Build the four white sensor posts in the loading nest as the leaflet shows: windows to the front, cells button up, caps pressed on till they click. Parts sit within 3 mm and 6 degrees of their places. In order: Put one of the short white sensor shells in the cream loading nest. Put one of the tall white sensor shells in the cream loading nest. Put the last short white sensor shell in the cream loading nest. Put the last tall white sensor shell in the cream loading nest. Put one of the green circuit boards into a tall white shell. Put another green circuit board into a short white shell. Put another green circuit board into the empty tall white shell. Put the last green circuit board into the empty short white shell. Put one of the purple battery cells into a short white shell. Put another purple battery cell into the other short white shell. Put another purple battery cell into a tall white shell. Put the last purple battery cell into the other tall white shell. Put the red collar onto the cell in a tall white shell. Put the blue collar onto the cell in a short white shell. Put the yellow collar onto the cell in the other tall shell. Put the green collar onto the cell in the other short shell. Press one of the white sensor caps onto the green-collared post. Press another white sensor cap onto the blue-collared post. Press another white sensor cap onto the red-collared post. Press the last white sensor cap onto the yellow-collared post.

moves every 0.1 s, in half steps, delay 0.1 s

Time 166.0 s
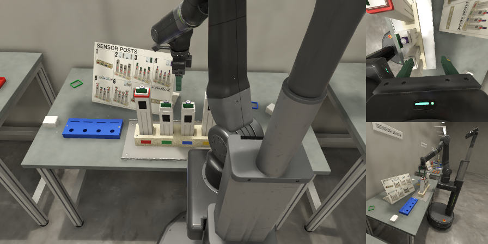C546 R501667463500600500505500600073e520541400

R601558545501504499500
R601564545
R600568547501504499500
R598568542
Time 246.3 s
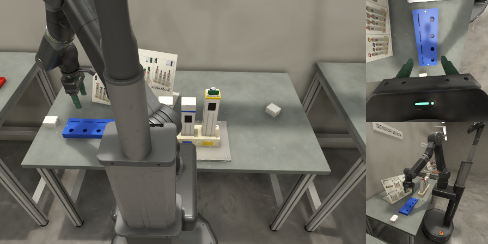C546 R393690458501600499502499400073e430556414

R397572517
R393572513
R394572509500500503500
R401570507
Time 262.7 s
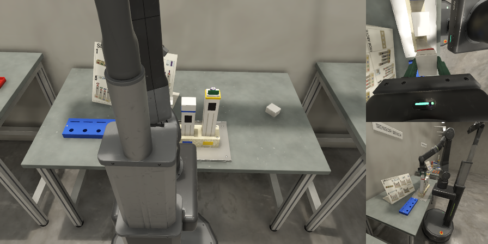C546 R464661444501599483500483401046e476537391

R497502497513502501500
R499504499516502501500
R500504500517502500500
R501504501517502500500
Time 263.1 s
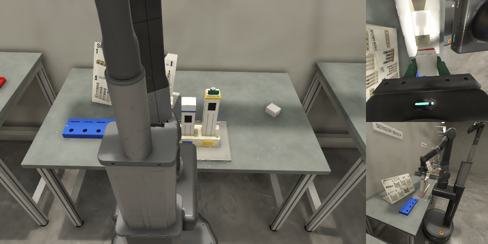C546 R463662444500600492499492400046e478536387

hold
hold
hold
hold
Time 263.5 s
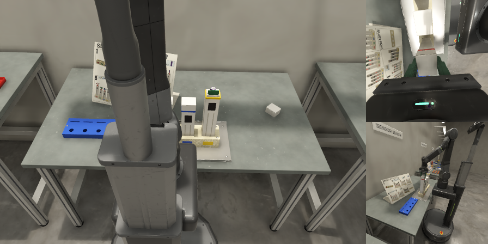C546 R463662444500600500498500400046e480536384

R500502500
R500504500500498500500
R500506500
R501508501
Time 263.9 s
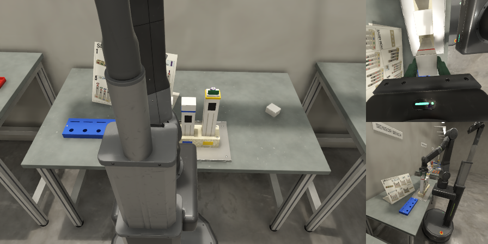C546 R463662444500600500499500400046e479536384

hold
hold
R500504500
R500502500501500499515
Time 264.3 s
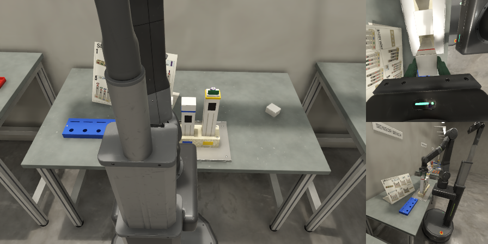C546 R464662444500600499499499400046e479536384

R500502500501500499514
hold
hold
hold
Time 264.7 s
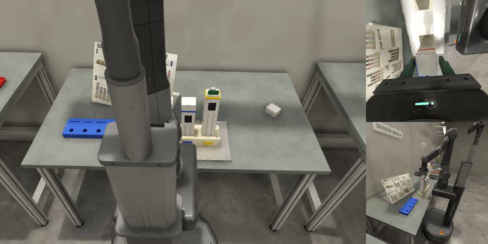C546 R463663444501600500499500400061e479536384

hold
hold
hold
R500480500
R501462501
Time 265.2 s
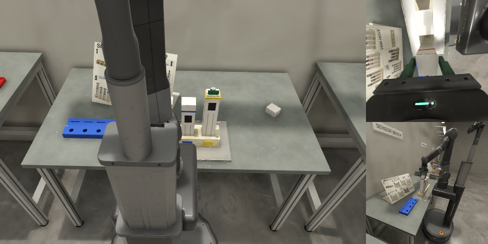C546 R463662444501600500499500400060e479536384

R507450504
R519450510500502500513
R537464522500506500500
R558486535499510501500
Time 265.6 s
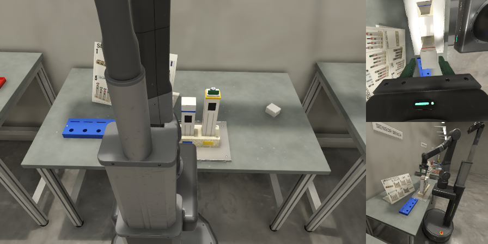C546 R466652446501600500498500400060e484536376

R580510544500514500500
R595530551500518500500
R605546552499518499500
R610556551500516497500
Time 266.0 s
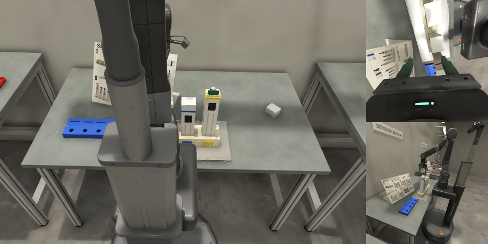C546 R485655456499600499486499401073e481536384

R608556549501516499500
R605556547501518499500
R605558544501518499500
R604558542500516497500
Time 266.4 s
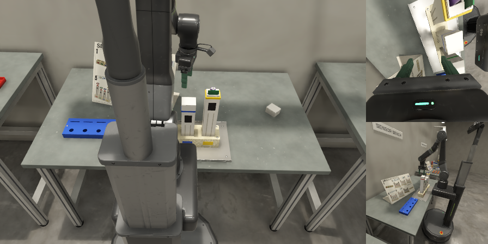C546 R509667467499600499473499404073e485539406

R602556541500516497500
R601556537501518499500
R604558534501518499500
R607558531501518499500
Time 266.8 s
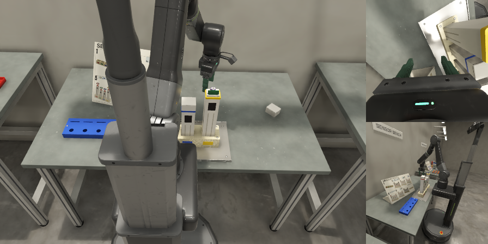C546 R532680475499600499461499408073e497548426

R609556531501516499500
R611554530500516497500
R609556528500518497500
R608560527501518499500
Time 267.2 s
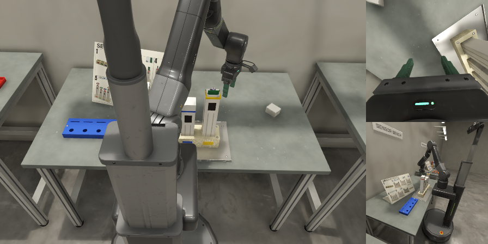C546 R556692482499600499450499414073e514560439

R608560527501516499500
R608558524501516499500
R609554522501518499500
R613552521501518499500
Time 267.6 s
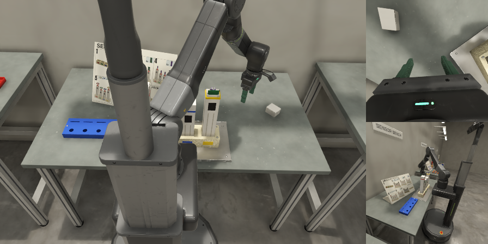C546 R581705488499600499439499421073e531576448

R613552518501516499500
R609552517501516499500
R594546513500514497500
R575538509500512497500
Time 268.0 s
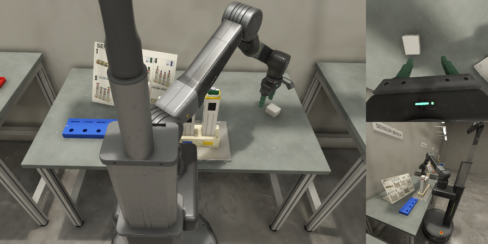C546 R606717492499600499429499429073e547596451

R550526506501508499500
R531516502501506499500
R517508503
R510504501
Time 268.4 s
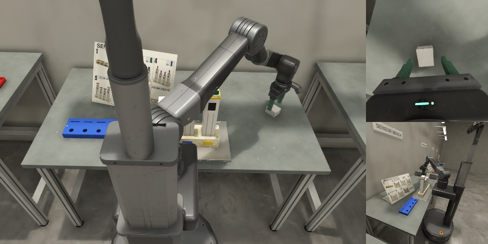C546 R617723493500600499425499434073e554608452

R504502501
hold
hold
hold
hold
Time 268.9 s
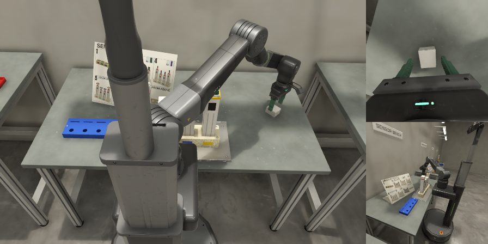C546 R618723493500600500425500434073e554610452

hold
hold
R497496497
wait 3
R496514499
R494530500
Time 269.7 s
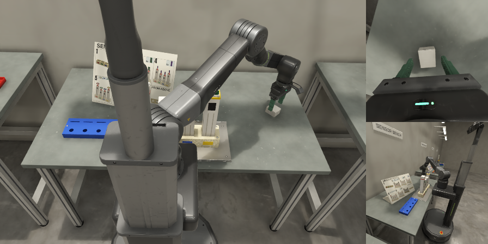C546 R617723493500600500425500434073e554610452

R496536501
R496532501500500500463
R496524499
R499512499
